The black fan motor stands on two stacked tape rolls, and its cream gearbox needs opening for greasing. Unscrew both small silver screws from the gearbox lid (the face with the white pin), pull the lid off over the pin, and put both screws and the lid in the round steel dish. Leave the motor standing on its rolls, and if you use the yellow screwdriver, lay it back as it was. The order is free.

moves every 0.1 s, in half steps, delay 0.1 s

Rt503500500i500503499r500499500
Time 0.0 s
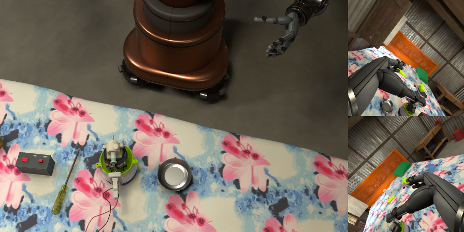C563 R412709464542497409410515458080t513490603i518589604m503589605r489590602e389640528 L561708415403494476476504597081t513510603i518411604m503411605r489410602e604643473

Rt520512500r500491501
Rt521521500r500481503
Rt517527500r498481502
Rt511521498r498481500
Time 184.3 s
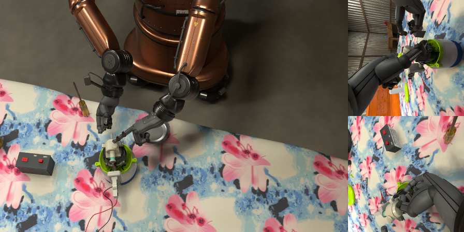C563 R451775375504516401461591513004t515527590i515552592m505537563r491534556e430727484 L480769363497583444598513513028t588463562i523379582m505467554r492469549e529700455

hold
hold
L500500500t503520503
Lt492513515
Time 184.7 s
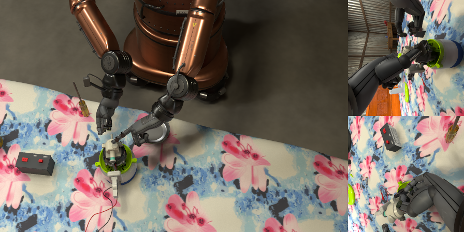C563 R451775375504516401461591513004t515527590i515552592m505537563r491534556e431727484 L480769362497583444598513514028t588463562i523379582m505467554r492469549e528701455

Lt488502516
Lt486496516
Lt485496513
Lt486501512
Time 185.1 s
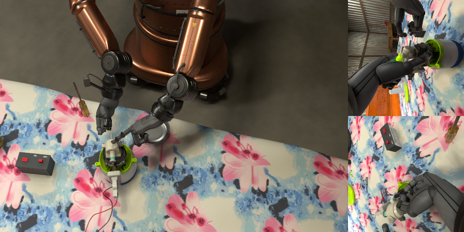C563 R451775375504516401461591513004t515527590i515552592m505537563r491534556e431727484 L480770362497583444598513514036t577472580i523379582m505467554r492469549e528701455

Lt486503511
Lt485503510
Lt485502509
Lt484502508
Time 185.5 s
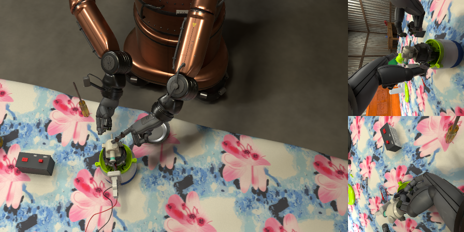C563 R451775375504516401461591513004t515527590i515552592m505537563r491534556e431727484 L480770362497583444598513514039t559475594i523379582m505467554r492469549e528701455

Lt483501507
Lt483501505
L500500500t483500504
L500508500t482500503
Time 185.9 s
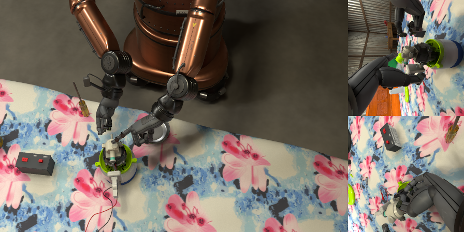C563 R451775375504516401461591513004t515527590i515552592m505537563r491534556e431727484 L480770362497583444598513514041t538476602i523379582m505467554r492469549e528701455

L500514500t483499502
L500514498t483499501
L502510500t488500500
L502508502
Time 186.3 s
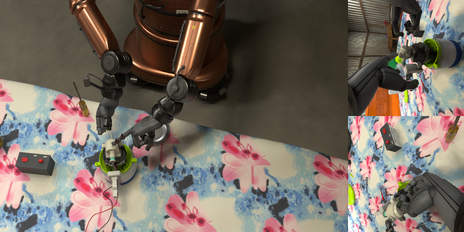C563 R451775375504516401461591513004t515527590i515552592m505537563r491534556e431727484 L480773362497583444598513514040t517475605i523379582m505467554r492469549e528704455

hold
L500504502i500498497
L500504502i501496494
Li502496493
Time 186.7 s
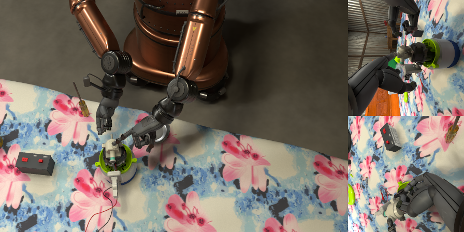C563 R451775375504515401461591513004t515527590i515552592m505537563r491534556e431727484 L481773362497583444598513514041t513476604i522378580m505467554r492469549e528705455

L500500500
Li500502503
Li499504506
hold
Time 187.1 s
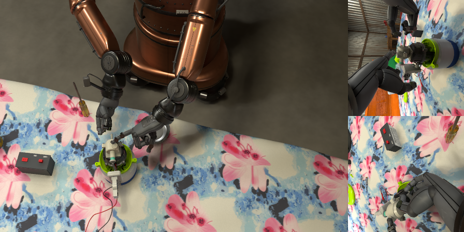C563 R451775375504516401461591513004t515527590i515552592m505537563r491534556e431727484 L481774362497583444598513514042t513476604i523376576m505467554r492469549e528705455

L504500496i499504506
L507500489i499506507
L507504491i499508509
L504506496500500500500i500507507
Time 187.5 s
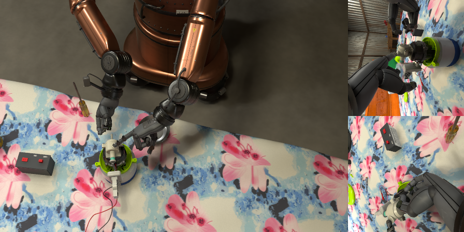C563 R451775375504515401461591513004t515527590i515552592m505537563r491534556e431727484 L481774361496583444598514513040t513476604i522379581m505467554r492469549e528707455

Li502506506
L504508498i503504504
Li504504504
L504508500i505504503
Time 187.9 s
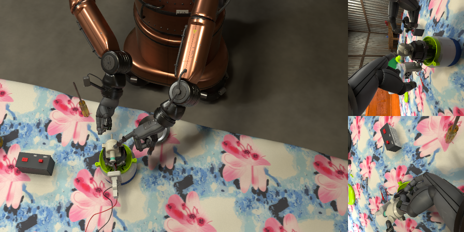C563 R451775375504515401461591513004t515527590i515552592m505537563r491534556e431727484 L481774360495583444598515513040t513476604i522379581m505467554r492469549e529709455

hold
hold
L502504502i503505506
L502500504i502506507
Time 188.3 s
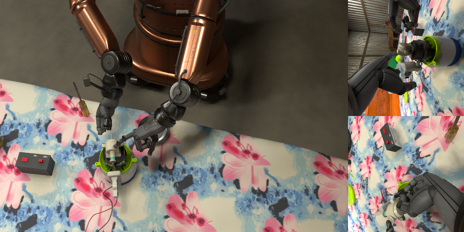C563 R451775375504515401461591513004t515527590i515552592m505537563r491534556e431727484 L482774360495583444598515514040t513476604i523379580m505467554r492469549e529710455

L499500508i502505507
L495504512i500506507
L495506509i500503504
L496510504i501501500
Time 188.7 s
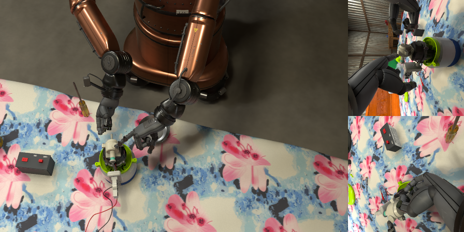C563 R451775375504515401461591513004t515527590i515552592m505537563r491534556e431727484 L481773361496583444598515514039t513476604i521382585m505467554r492469549e529706455

R500500500 L498512502i504496495
L498512500i506495494
L498512500i509495494
Li511496493
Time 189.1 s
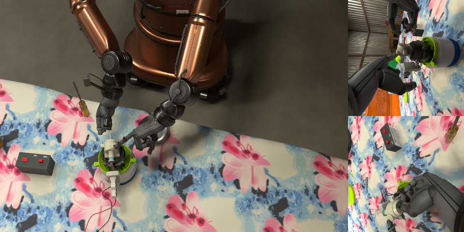C563 R451775375504515401461591513004t515527590i515552592m505537563r491534556e431727484 L481775361495583444598515514041t513476604i521378580m505467554r492469549e529708455

L498506502i511497493
Li508499496
Li503503503
Li496510512
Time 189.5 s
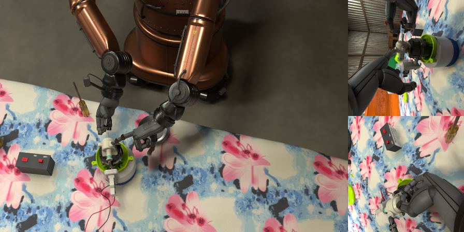C563 R451775375504516401461591513004t515527590i515552592m505537563r491534556e431727484 L481775361496583444598515514043t513476604i529374572m505467554r492469549e528709455

Li491510513
R500500502 Li488508511
R495498510 L506500497i489506508
R490494523 L510492495i495505506
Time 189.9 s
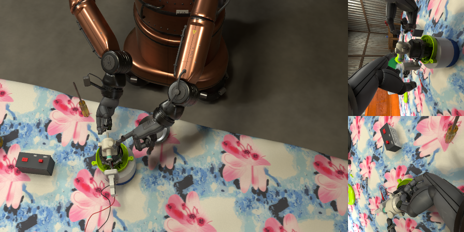C563 R451775375504516401461591513004t515527590i515552592m505537563r491534556e431727484 L481775361495583444598514513040t513476604i518381582m505467554r492469549e528709455

R481492534 L518474498i503500501
R475490538 L528466503i507498498
R479492534 L539470511i507497497
R484494524 L542478518i504498497
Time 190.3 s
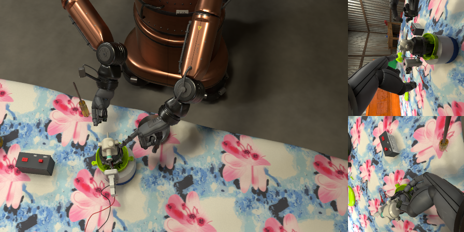C563 R447774383504516401461591513004t515527590i515552592m505537563r491534556e423726488 L486770361496583444598514514039t513476604i519382584m505467554r492469549e531703454

R493496513 L527488514i502496495
R496498504
hold
hold
